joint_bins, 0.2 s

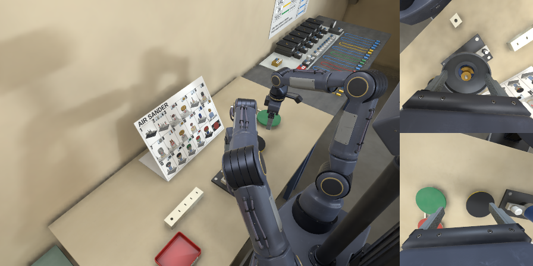R joints -5 10 -24 98 -16 67 -31, 400 -378 149, 0 0 -100, -30 96 0, 107. L joints -37 45 16 77 -24 77 17, 404 -115 161, 0 0 -100, 68 74 0, 89. Torso joints 480. Base. Camera 89 508 969, 44 -54 -72, -77 -63 -1

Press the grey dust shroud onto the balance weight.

128 128 128 128 128 128 128 249 128 127 128 127 128 130 128 222 128 128 128 128
